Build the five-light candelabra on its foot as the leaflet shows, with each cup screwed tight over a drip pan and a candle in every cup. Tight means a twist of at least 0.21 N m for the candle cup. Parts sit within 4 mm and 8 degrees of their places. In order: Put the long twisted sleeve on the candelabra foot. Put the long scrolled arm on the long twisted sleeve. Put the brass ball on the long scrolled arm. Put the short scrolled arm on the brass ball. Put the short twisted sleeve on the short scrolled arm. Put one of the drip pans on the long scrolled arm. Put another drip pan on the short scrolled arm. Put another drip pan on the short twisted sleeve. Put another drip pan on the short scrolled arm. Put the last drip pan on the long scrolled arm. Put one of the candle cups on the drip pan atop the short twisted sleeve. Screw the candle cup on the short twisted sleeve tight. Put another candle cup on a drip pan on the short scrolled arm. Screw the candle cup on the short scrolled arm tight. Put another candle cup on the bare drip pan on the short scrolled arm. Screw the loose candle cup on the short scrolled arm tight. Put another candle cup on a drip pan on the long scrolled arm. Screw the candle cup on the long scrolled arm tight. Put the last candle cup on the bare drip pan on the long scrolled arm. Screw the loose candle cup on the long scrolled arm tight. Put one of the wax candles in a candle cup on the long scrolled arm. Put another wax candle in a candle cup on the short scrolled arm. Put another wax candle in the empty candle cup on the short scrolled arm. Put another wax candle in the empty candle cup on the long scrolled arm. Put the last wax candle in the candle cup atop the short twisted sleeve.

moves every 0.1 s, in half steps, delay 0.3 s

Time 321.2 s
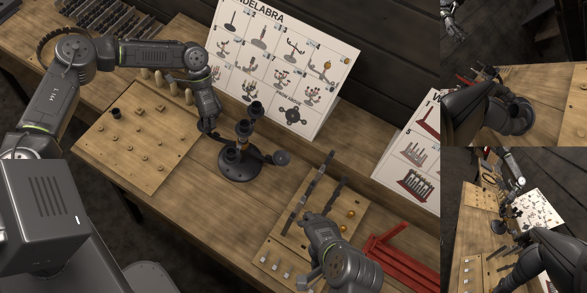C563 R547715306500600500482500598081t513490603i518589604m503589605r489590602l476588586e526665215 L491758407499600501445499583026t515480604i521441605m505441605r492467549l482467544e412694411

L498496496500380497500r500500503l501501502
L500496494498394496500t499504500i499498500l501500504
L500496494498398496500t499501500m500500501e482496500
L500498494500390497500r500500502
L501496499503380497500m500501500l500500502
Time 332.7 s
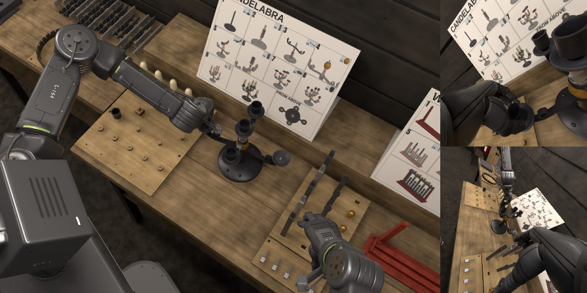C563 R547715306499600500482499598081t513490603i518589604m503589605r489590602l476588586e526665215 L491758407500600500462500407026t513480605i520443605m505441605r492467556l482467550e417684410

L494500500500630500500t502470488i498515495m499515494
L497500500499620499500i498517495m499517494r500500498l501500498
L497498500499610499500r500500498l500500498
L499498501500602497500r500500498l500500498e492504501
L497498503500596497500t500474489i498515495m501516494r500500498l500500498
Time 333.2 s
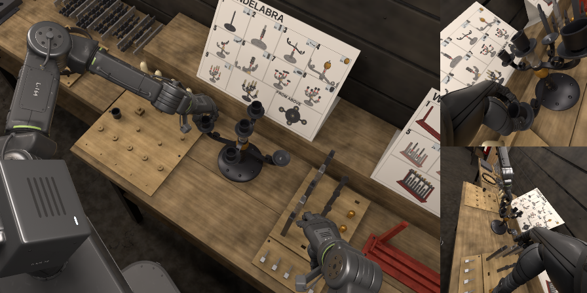C563 R546715306500600500482500598081t513490603i518589604m503589605r489590602l476588586e526665215 L490758407498600500403498475021t514477604i520443605m504443605r492466552l483467547e400684411

L497500503499600499500t500475491i498513496m501514495r500500498
L499500501497614497500t499477492i498512496m501513495r499500498l500499498
L500500500496628499500t499479492m500512495r499499498
L499500499494636498500t498481493i497510497m500511496e589538493
L499498499494620498500t499488497i498506499m500507498
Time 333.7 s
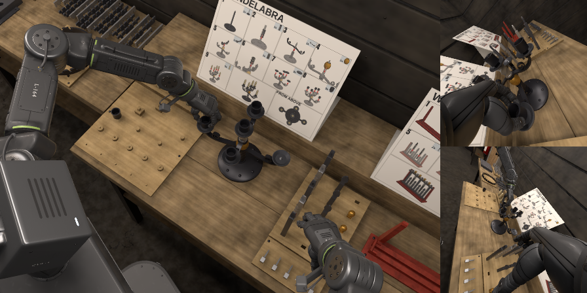C563 R547715306500600501482499598081t513490603i518589604m503589605r489590602l476588586e526665215 L490758407498600501410497543022t514477604i521444605m505443605r492466549l482467545e401689412

L499498499497576497500t500498500i500501500m500502500r500501501
L499498499499514499500t501501500i501500500m500499500l500500501
L499498499500448500500t500501500i501499500m500499500
L497500500500400500500t500501500i500498500m500498500e427480510
L494500500501374499500t500502500i500497500m500498500
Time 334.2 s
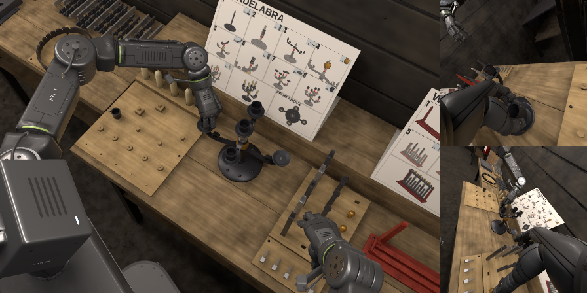C563 R547715306500600500482500598081t513490603i518589604m503589605r489590602l476588586e526665215 L491758407500600500459500591025t514480604i521443605m505442606r492467549l482466544e414695410

L496498499501370499500t500505500i499494500m500494500r500500501l500500501
L498496496500380497500t499505500i499494499m500494499r500500503l501501503
L500496494498394496500t499503500i498496499m500496499e479462497
L501496493498398496500i499500500m500501500l500500503e484500500
L501498496500392497500r500500502l500500502e493528502
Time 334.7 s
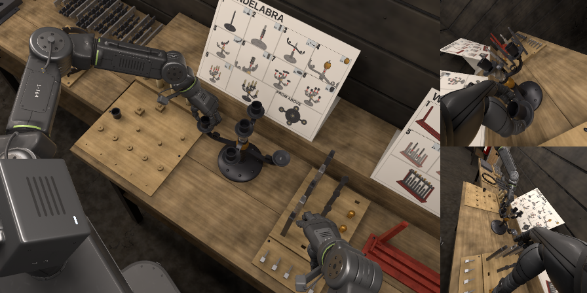C563 R546715306500600500482500598081t513490603i518589604m503589605r489590602l476588586e526665215 L490758408497600501404497529036t514484604i521436605m505435605r492467551l482467546e400687412

L500496500501382496500
L500494503504374496500i500501500r500500502l500500501
L501494501504368496500t500496500i500504500m500504500r500499502l500500501e574510498
L503496500504364498500t500495500i500505500m500505500e606486492
L501498499503376500500i500505500m500505500e615464485
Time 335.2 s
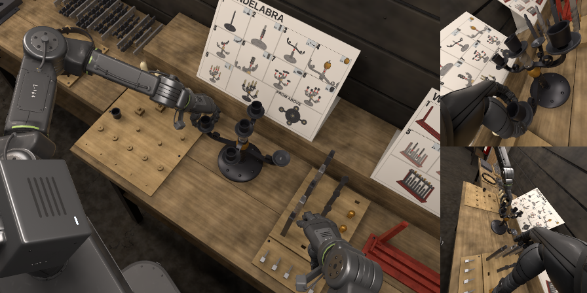C563 R546715306500600500482500598081t513490603i518589604m503589605r489590602l476588586e526665215 L490758407499600499420498440036t513485604i520436605m505437605r492467554l482467549e400690412

L500496500504416501500t500496500i500505500m500505500
Lt500496500i500504500
Lt500493498i500503499m500504498
Lt502481495i499508498m500509496r500500498l500500498
Lt503472490i498513496m499514494l501500498
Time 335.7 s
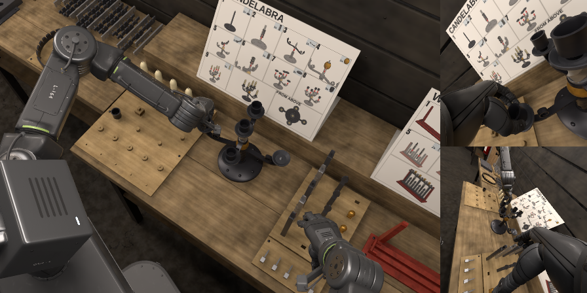C563 R547716306499600500482500598081t513490603i518589604m503589605r489590602l476588586e526665215 L491757407500600500473500404026t513481605i520443605m505442606r492466556l482467550e417686410

L497500500500514500500t503471488i498514495m499514494r500500497e494488500
L497500500500554500500t503471488l501499498
L496498502500596500500t503469487i498516495m500516494r500500498e427484510
L494500500499624501500t502470488i498515495r500500498l500500498
L496498499499634501500t502472489m500514495r500500498l500500498e411510507
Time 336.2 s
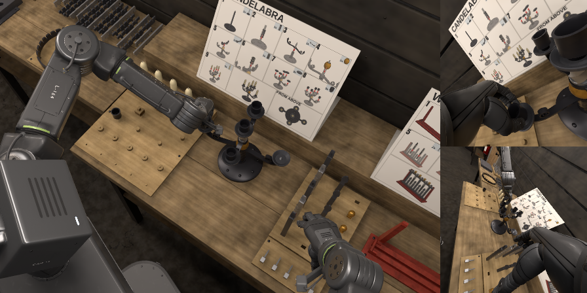C563 R547715306499600500482499598081t513490603i518589604m503589605r489590602l476588586e526665215 L491758407500600500464500407022t513478604i520444605m504444605r492466553l483467547e416685410

L496500499499628499500t501474490i498514496r500500498
L496500499499620499500t501477491i498512496m501512495r500500498l500500498
L494500500498608496500t500478493i498511497r500499498
L497498500498600496500t500480494m501512496l500499499
L499498501500596497500r500499498l500499499
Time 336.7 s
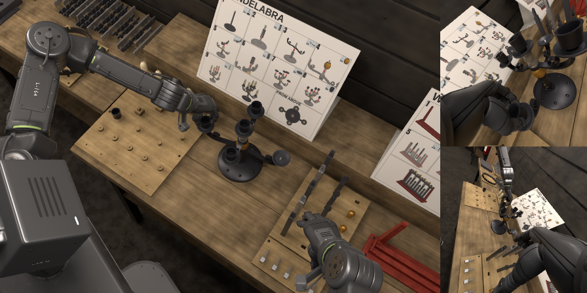C563 R547715306500600500482500598081t513490603i518589604m503589605r489590602l476588586e526665215 L490758407498600500404498473022t514478604i520444605m504443605r492466550l482466545e400684411

L499500501499608499500
L499500501499622499500t501481494i498511497m499511496r500499499l500499499
L497500500494634498500t500481494
L499500499494634498500t500484495i499509497m500510496e599538491
L499500499494598498500t500493498i500504499m501504499
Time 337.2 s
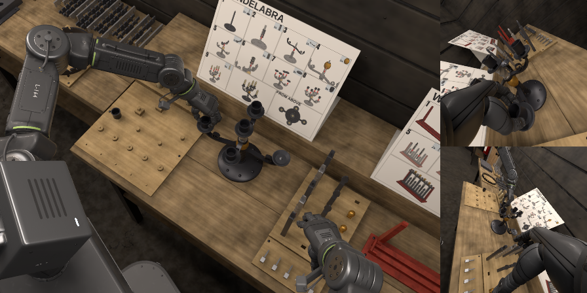C563 R546715306500600501482499598081t513490603i518589604m503589605r489590602l476588586e526665215 L490758407498600502414497551022t514478604i520443605m505443605r492465547l482465543e403690412

L499500499497548497500t500501500i500499500m501500500r500501500l500501500
L496500499499478499500m500499500
L496500499501420501500t499501500i500498500m500498500
Re502502504 L496500499501384501500t499502500i500498500m500498500e418472508
L497498500501370499500t500505500i500496500m500496500l500500501
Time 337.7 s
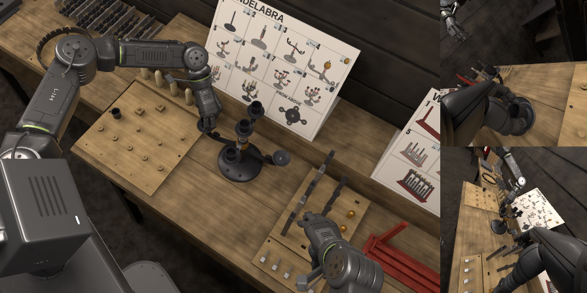C563 R547716306499600500482500598081t513490603i518589604m503589605r489590602l476588586e526665215 L491758407500600500454500589026t514480605i520442605m505442606r492465547l482465543e413695411

L499496499500376497500t499505500i499494500m500495499r500500503l501502502
L498494496498388496500i499495500r500501503l501501504
L499496492498398496500i500498500m500499500r500501505e480480498
L499498492500394497500i500501500l500499504e489518501
L501496496503386497500i500502500m500501500r500501503l500500503
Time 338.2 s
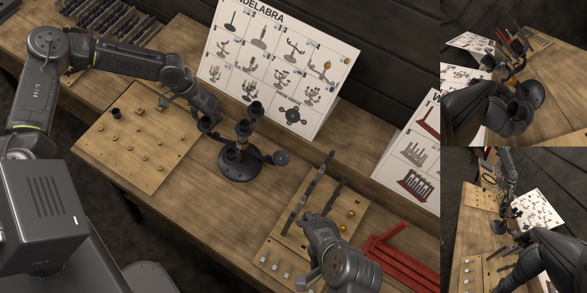C563 R546715306500600500482500598081t513490603i518589604m503589605r489590602l476588586e526665215 L490758408498600500402497521037t513485605i520435605m505435605r492466549l482467545e400687412

L503494503504374496500r500500502
L503494503504368496500t500498500i500502500m500502500r500500503l500501502
L503496500503364497500t500495500i500505500m500505500e589502496
L501498499504366498500i500505500e615470487
L500496500504402501500t500496500i500505500m500505500e600456484
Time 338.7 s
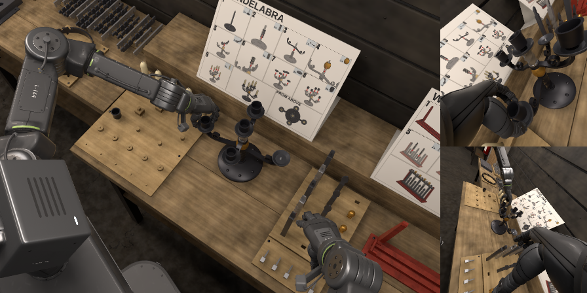C563 R546715306500600500482500598081t513490603i518589604m503589605r489590602l476588586e526665215 L490758407499600499421498438036t513485604i520436605m505436605r492467554l482467549e402691412

L497496500504450501500t500496500i500505500m500505500
L497496500501518501500t500499500i500505500m500505500e496478499
L494498500501578501500t501490498i499504499m500504498r500499499l500500499
L494498500500616500500t502478493i499509497m499509496r500500498l501500498e417492509
L496498499500632500500t503469487i498514495m499513494r500500497
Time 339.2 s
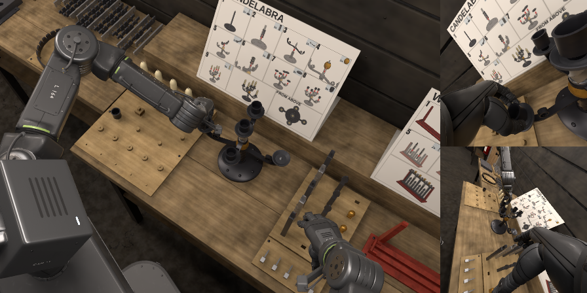C563 R547716306499600500482500598081t513490603i518589604m503589605r489590602l476588586e526665215 L491758407500600500462500407025t513481605i520443606m505443606r492467556l482468550e416685410

L496498499500630500500t501470487l501500498e421510505
L496498499499622499500t501470487i498517494m500516493r500500497l501500498
L497498500499614499500t501471488l500500498
L497498503500606497500t500473490m501516494r500500498l500500498e492510501
L497498503500600497500t501475490i497515495m500515494r499500498l500500498
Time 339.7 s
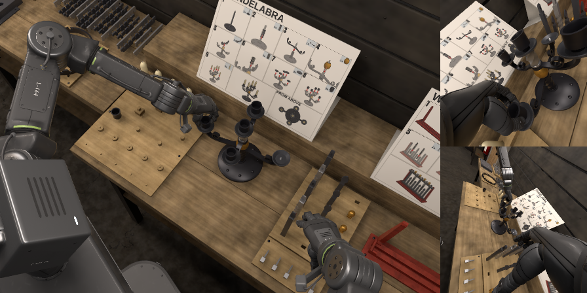C563 R547715306500600500482500598081t513490603i518589604m503589605r489590602l476588586e526665215 L490758407498600500403498476021t514477604i520443605m504443605r492467552l483468547e400685411

L497498503497604497500t500477492i497514496m500513495r499500498
L499498501497618497500t500479493i498512497m500512496r500500498l500499498
L499498501496630496500t499480494r500499498
L499498501494638498500t499481494e596538491
L499498499494612498500t499490497i498506498m499506498
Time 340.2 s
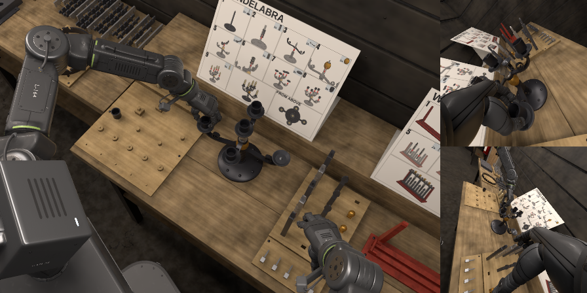C563 R547715306500600501482499598081t513490603i518589604m503589605r489590602l476588586e526665214 L490758407498600501416498555022t514477604i521443605m506442605r492467549l482467544e402690412

Lt501500500i499500500m499501500r500501501l500501501
L499498499499500499500t500501500i500499500m500499500
L496498499500436500500t500501500i500499500m500498500e451486507
L496500499501392501500t499501500i500498500m500498500
L496500499501370501500t500502500i500498500m500498500
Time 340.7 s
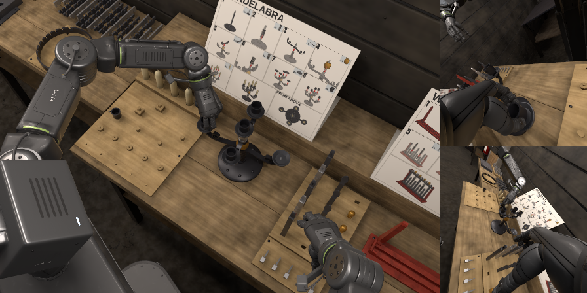C563 R547715306500600500482500598081t513490603i518589604m503589605r489590602l476588586e526665215 L491758408499600500453500588026t514479605i521441606m505441606r492467549l482467544e414696411

L497498497501372499500t499506500i499495500m500495500r500500502l500500501e441452501
L500496497500384494500i499495499m500495499r500500503
L500496494500396494500m500497499l500499503e477472499
L498496493498398496500i500500499m500501500r500499504l500500503e484506500
L500496494500392497500i500502500
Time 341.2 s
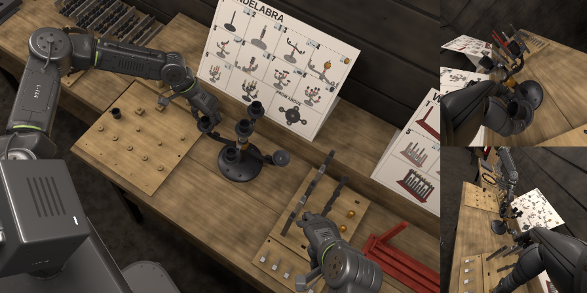C563 R546715306500600500482500598081t513490603i518589604m503589605r489590602l476588586e526665215 L490758408498600501403497526036t513484605i520436605m505435606r492467551l482468545e400687412

L501496499503382497500l501501502
L503494503503372497500r500500501l501500501
L503496503503366497500t500495500i500503501m500505500l500500502
L501498499504362498500i500504501m500506500e603492492
L500498497506384500500t500495500i500505500m500506500e605472487
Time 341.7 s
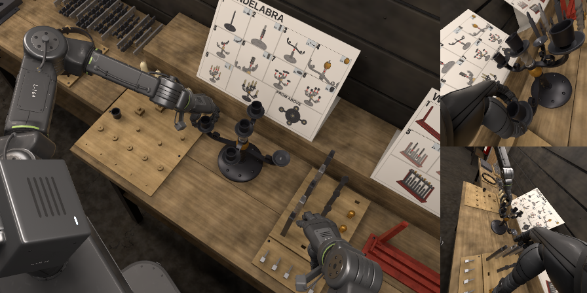C563 R546715306500600500482500598081t513490603i518589604m503589605r489590602l476588586e526665215 L490758407498600499416498445037t513485604i520436605m505436606r492466555l482468549e401690412

L499496499504426501500t500496500i500506500m500504500
L497496500t500498500i500502500m500501500
Lt501490497i499505498m500506497l500499499
L496498499501498501500t502478493i498511496m500511495r500500498l501500498
Lt503474491i498513496m500513495l501500498
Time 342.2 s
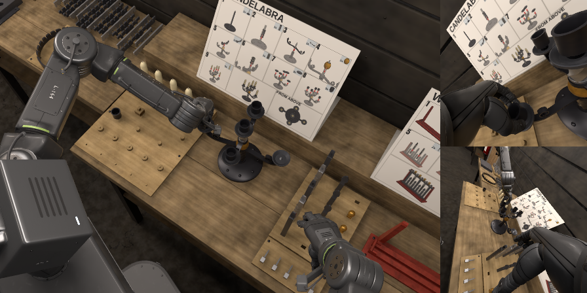C563 R547716306499600500482500598081t513490603i518589604m503589605r489590602l476588586e526665215 L491758407500600500474500403026t512481605i520442606m505442606r492467555l482468550e417687410

Lt503474490i498514496m499513495r500500497l501500498
Lt503472488i498515495m499514494l501500498e504490498
L497498500500502500500t503471488r500500498l500500498
L497496500500520500500r500500498l500500498e496478499
L497498500500554500500r500500498l500500498
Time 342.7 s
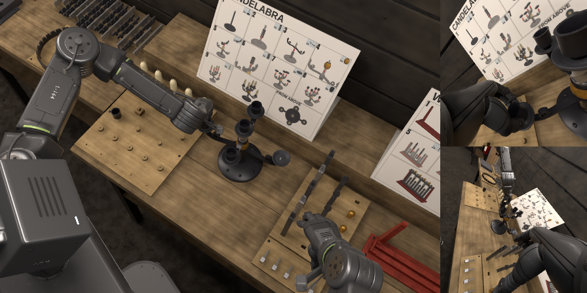C563 R547715306500600500482500598081t513490603i518589604m503589605r489590602l476588586e526665215 L490758407500600500474500403022t513478604i520443605m504444605r492467552l483467547e418687410

L497498500500584500500
L497498500499602499500r500499498l500499498
L497498500499608499500
L497498500499610499500e429512504
L496498499500608500500i498516495r499499499l500499499
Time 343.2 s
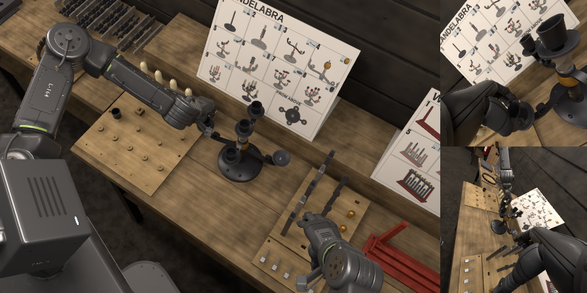C563 R546715306500600500482500598081t513490603i518589604m503589605r489590602l476588586e526665215 L490758407499600500437500422022t513478604i520443605m504444605r492466549l482467545e409684411

L496500499499606499500e465516501
L497498500499600499500
L499498499498586496500
L499498499498574496500r500499499
L499498499500566497500
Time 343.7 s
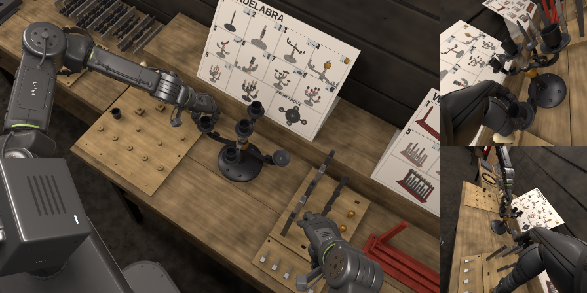C563 R547715306499600500482500598081t513490603i518589604m503589605r489590602l476588586e526665215 L490758407498600500400498492022t513477604i520443605m504443605r491465548l482465543e398686412

L499498499499562499500
L499498499499562499500
L499498499499562499500
L497498497499562499500
L497498497500562500500
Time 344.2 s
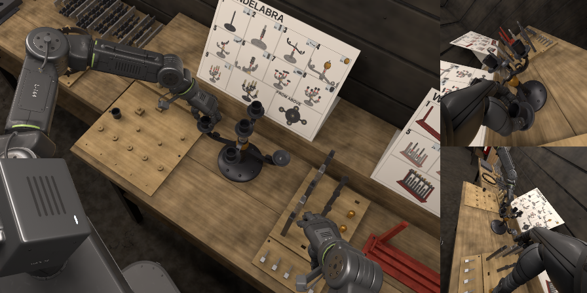C563 R547715306500600500482500598081t513490603i518589604m503589605r489590602l476588586e526665215 L490758408499600500409500542022t513477604i520443605m504444605r491464547l482465543e400691412

L497498497500562500500
L499498499500562500500
L499498499500562500500e562502493
L499498499500562500500t502472488l500499500
L497498500501562499500
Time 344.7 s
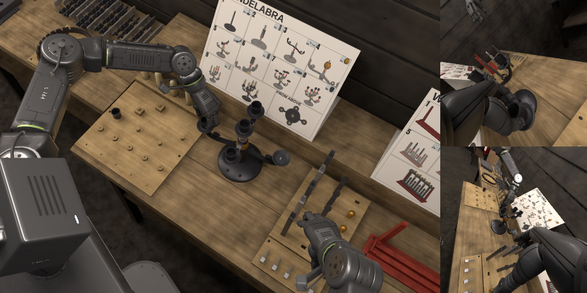C563 R547715306500600500482500598081t513490603i518589604m503589605r489590602l476588586e526665214 L491758407499600499439500579022t513477604i520443605m504444605r491464547l482465543e408696411

L497498500501554499500
L497498500500534500500
hold
hold
Lt501473489i498517494
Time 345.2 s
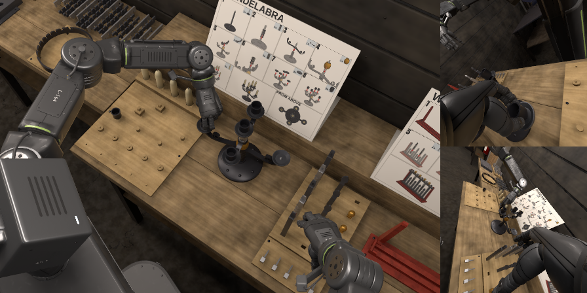C563 R547715306500600500482500598081t513490603i518589604m503589605r489590602l476588586e526665214 L491758407500600499476501597022t513477604i520442605m504444605r491464547l482465543e419696409

hold
Lt500483495i499510497m501509497
L496498499501496501500t500497500i500502500m500502500
L496498499501478501500t500501500i500499500m500499500
L496500499503436500500t500501500i500498500m500499500e444486512
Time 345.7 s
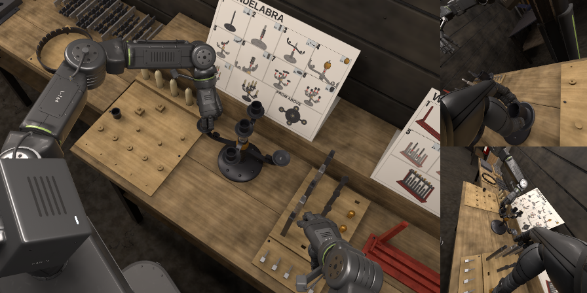C563 R547715306500600500482500598081t513490603i518589604m503589605r489590602l476588586e526665214 L491758407499600499477501597022t513478604i520442605m505443605r491464547l482465543e420697409

L497500500501398499500t501501500i499498500m500498500
L496498499501376499500t501502500i499498500m500498500
Re503500505 L496496499500374497500t500505500i500495500m500495500r500500501l500501502e417464506
L499496499500382497500i500495500m500494500r500501503
L500496497498392496500m501496500r500503504l501502504
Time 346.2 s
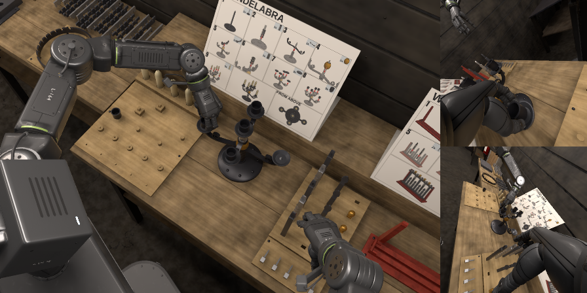C563 R546715306500600500482499598081t513490603i518589604m503589605r489590602l476588586e526665214 L490758408498600501433498574028t513480604i520439606m504440606r491464547l482465543e408694411

L500498494498400496500i500501500m501500500r500501505l500500503e479460497
L498498493498404496500l501501504e486486498
Re499494501 L500496494500406497500r500499503
L500496497501394499500r500500502
L501496499503382497500l500500501
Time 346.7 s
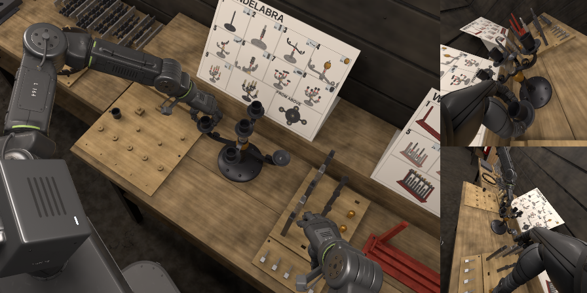C563 R547715306499600500482500598081t513490603i518589604m503589605r489590602l476588586e526666215 L490759408498600500400498501036t513485604i520436606m505436606r492466553l482466548e399685411

L503496500504372496500r500500501
L503496500503366497500r500500501e583510496
L501498499503366500500e615476485
L500498497501366501500t500499500i500502500m500501500e637444469
L497498497503366503500t500496500i500503500m500503500e653410446
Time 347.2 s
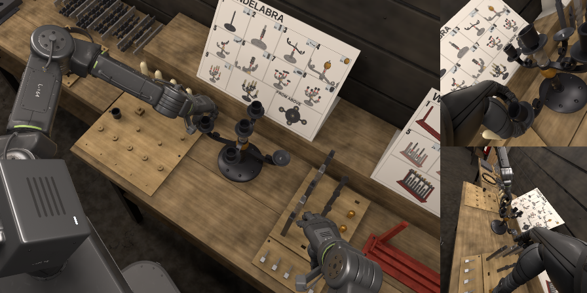C563 R546715306500600500482500598081t513490603i518589604m503589605r489590602l476588586e526665215 L490758407500600499436499423036t513485604i520436606m505436605r492466555l482467550e407688411

L497494497504370504500t500499500i500501500m500501500e650404427
L497492500506402502500e612432437
L499490501504444501500e561466461
hold
hold
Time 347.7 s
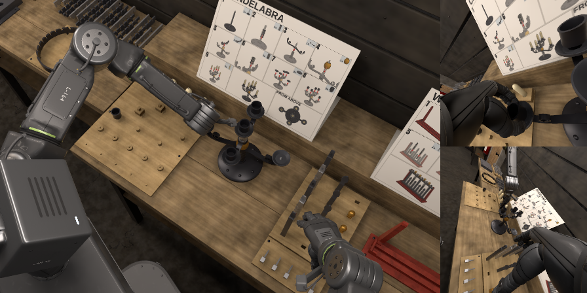C563 R547715306500600500482500598081t513490603i518589604m503589605r489590602l476588586e526665215 L491758407501600500525499403033t513483604i520438606m505438606r492466555l482467550e435673401

hold
hold
hold
Lt500496500i500505500m500505500
L497500497i500506500e509492492
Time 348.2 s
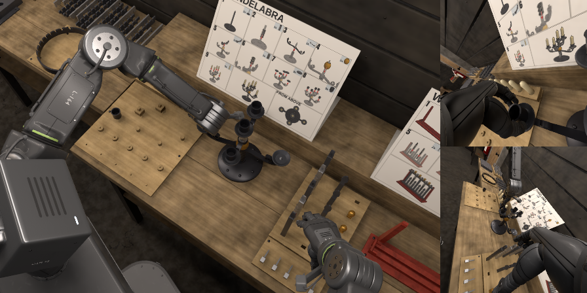C563 R546715306500600500482500598081t513490603i518589604m503589605r489590602l476588586e526665215 L490758407500600500534500406033t512484604i520438606m505438606r492466555l482467550e438671399

L497500497500502500500t500496500i500506500m500506500e513486488
Lt500496500i500505500m500506500e513486488
L499498499t501490498i499506498m500505498r500500499
L499498499500504500500t502478493i498511496m499510495r500500497l500500498
L499498499500510500500t503469487i498516494m499515492
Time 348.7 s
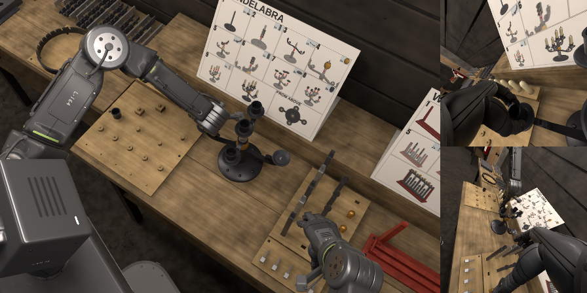C563 R547715306500600500482500598081t513490603i518589604m503589605r489590602l476588586e526664215 L490758407500600500533500406025t513481605i520443606m505443606r492466555l482467550e439669398

L499498499500518500500t503470488l501500498
L496498499500528500500t503470487i498517494m500516493r500500498l501499498
L497498500500540500500r500500498
L497498500500546500500r500500498l500500498
L497498500500548500500
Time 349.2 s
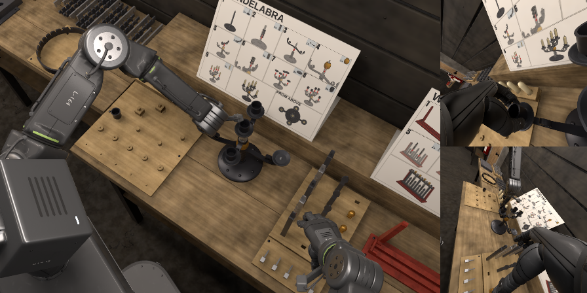C563 R547715306500600500482500598081t513490603i518589604m503589605r489590602l476588586e526664215 L491758407500600500521500402022t514478604i520444605m505444605r492466552l483466547e438668398

L497498497500548500500t501470487r500500498l500500498e463502518
L499498499500548500500e451520528
L499498499499548499500e443534535
L496498499499548499500t500470488r500499498l500499499e441540533
L499498499500498500500e504500498
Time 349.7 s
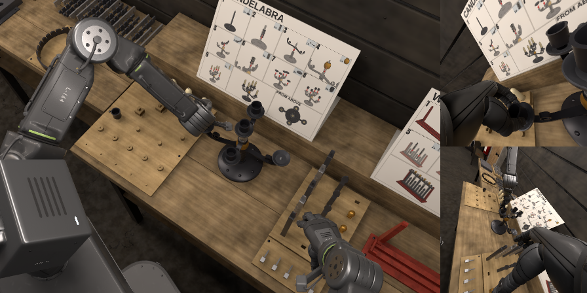C563 R547715306499600500482499598081t513490603i518589604m503589605r489590602l476588586e526665215 L490758407499600500485500401021t515478604i520444605m505444605r492466549l482466544e430668402

hold
hold
hold
Lt501470487r499499499l500500499
Lt500473490i498515495m500514494
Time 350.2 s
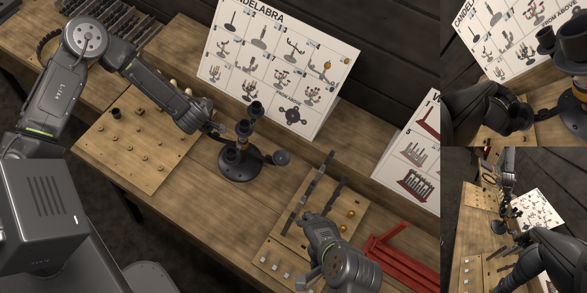C563 R547715306499600500482500598081t513490603i518589604m503589605r489590602l476588586e526665215 L491758407499600500482500402022t513478604i520444605m505444605r492465547l482465543e428670403

L496498499500496500500t500487497i499507498m500506498r500499500
L497498497500490500500t500501500i499500500m500499500r501501501l500500501
L499500499500488500500i499499500
L499500499501488499500
L497500500501490499500i500500499
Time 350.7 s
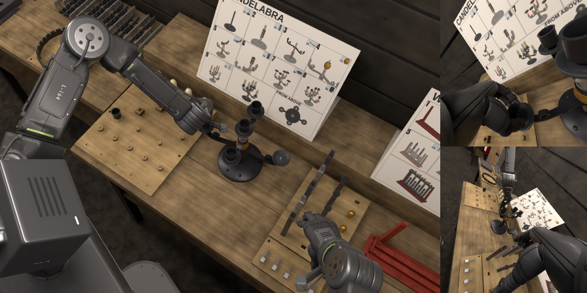C563 R547715306500600500482500598081t513490603i518589604m503589605r489590602l476588586e526665215 L491758407499600500485500401024t513480604i521444605m505443605r492465547l482465543e428670403

L497498500500492500500t500502500i500498500m500498500
L499498499500494500500t500505500i500494500m500495500r500500502l500500501
Lm500495500r500501503l501502503
Lt500502500i500498500m500498500
Lr499500505l500500502
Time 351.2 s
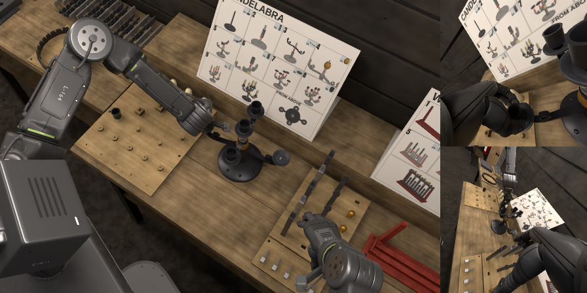C563 R547715306500600500482500598081t513490603i518589604m503589605r489590602l476588586e526665215 L491758407500600500492500400032t513483604i520439605m505439605r492466549l481465544e430670403

Lt500499500l500500501
Ll500500501
L497500500m501500500r500500502l500500501
Ll500500501
L496500502l500500501
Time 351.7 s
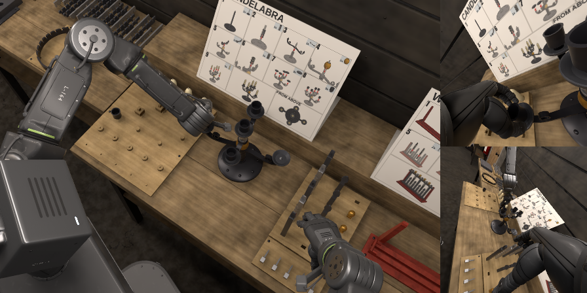C563 R547715306500600500482500598081t513490603i518589604m503589605r489590602l476588586e526665215 L491758407500600500492500400034t513484604i520438605m505438605r492466555l482467548e430670403

Ll500500501
Ll500500501
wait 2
Lt500496500i500504500m500504500l501501501
L497498500t500495500i500505500m500505500
L497498500500502500500i500505500m500505500
Lt500501500i500505500m500505500
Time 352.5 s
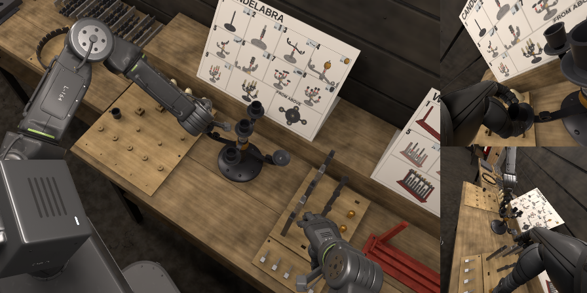C563 R547715306500600500482500598081t513490603i518589604m503589605r489590602l476588586e526665215 L490758407500600500492500400032t513483604i520439605m506438605r492466556l482467549e430671403

Li500505500m500506500
L499498499500502500500t501488498i499505499m499505498r500500499l500500499
L497498497500508500500t502475493i498509497m499509496r500500497l500500498
L497498497500512500500t503466486i498513495m499513493l501500498
L497498500500516500500t503468487i498514495m500514493l501500498
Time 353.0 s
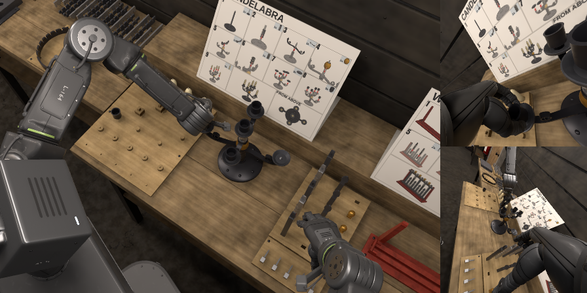C563 R547715306500600500482500598081t513490603i518589604m503589605r489590602l476588586e526665215 L491758407499600500491500400024t513481605i520445606m505444606r492466555l482468549e430670403

L497498500500516500500t503468487i497517494m500516493r500500498l501499498
L497498500500518500500t502469487i497517494r500500498
L499498499500518500500r500500498l500500498
L499498499499516499500e479512511
L499498499499516499500r500500498l500500498
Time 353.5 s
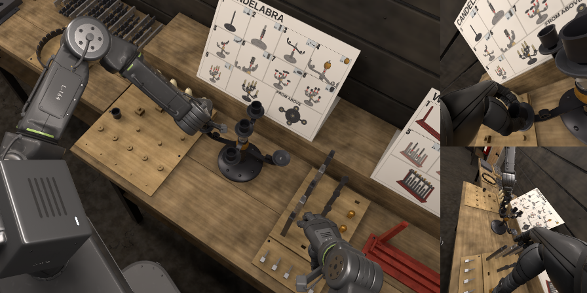C563 R547715306500600500482500598081t513490603i518589604m503589605r489590602l476588586e526665215 L490758407499600501480500402022t515479604i520444605m505444605r492466552l483467546e427670404

L499498499500514500500e482518511
L499498499501512499500t498469486r500499498
L499498499501510499500e488514508
hold
L499498499500504500500
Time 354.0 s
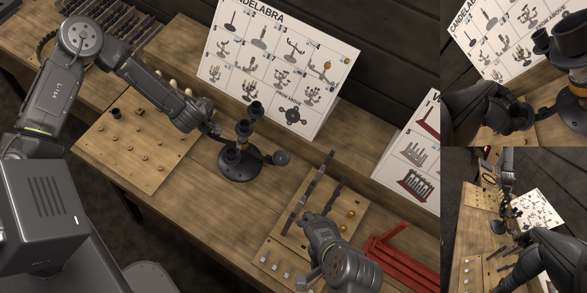C563 R546715306500600500482500598081t513490603i518589604m503589605r489590602l476588586e526665215 L490758407500600500469500405022t516478604i520444605m505445605r492466549l482467544e423673406

L497498497500504500500t497469487r500499499l500499499e495508503
Le495510503
L497498497500504500500
L499498499500504500500
L499498499500504500500t496469487r499499499l500499500
